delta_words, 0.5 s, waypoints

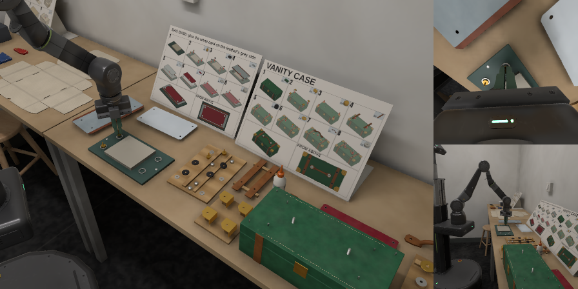R -342 792 1038, 0 100 0, 95 0 32, 2. Base. Camera 834, 0 64 77, 100 0 0

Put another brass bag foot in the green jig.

R right 1 down 2 near 1 close 2 B500500500
